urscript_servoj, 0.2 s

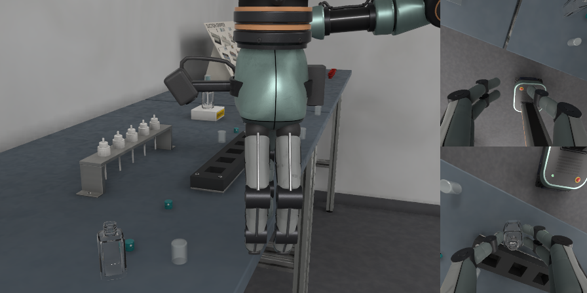R joints 8 26 75 25 -84 -108, 450 -427 899, 0 -1 -100, -20 98 0, 28, tips 0 -24 145, 12 21 147, -12 21 147. L joints 24 0 78 0 -102 90, 543 238 991, 0 0 -100, 0 -100 0, 44, tips 0 31 146, 12 -30 147, -12 -30 147. Torso joints 925. Base. Camera 577 606 1164, 2 -96 -28, -100 -2 0
servoj([0.1415, 0.4489, 1.3056, 0.4405, -1.4733, -1.8832]) # right
rq_move(198) # right
set_thumb([0.000, -0.024, 0.145]) # right
set_index([0.012, 0.021, 0.147]) # right
set_middle([-0.012, 0.021, 0.147]) # right
servoj([0.4119, 0.0015, 1.3609, 0.0002, -1.7725, 1.5702]) # left
rq_move(166) # left
set_thumb([0.000, 0.031, 0.146]) # left
set_index([0.012, -0.030, 0.147]) # left
set_middle([-0.012, -0.030, 0.147]) # left
set_torso([0.925])
set_base([0.000, 0.000, 0.0000])

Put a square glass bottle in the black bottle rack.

servoj([0.1379, 0.4563, 1.3229, 0.4476, -1.4858, -1.8775]) # right
rq_move(230) # right
set_thumb([0.000, -0.012, 0.141]) # right
set_index([0.012, 0.012, 0.143]) # right
set_middle([-0.012, 0.012, 0.143]) # right
servoj([0.4113, 0.0018, 1.3620, 0.0005, -1.7728, 1.5702]) # left
rq_move(165) # left
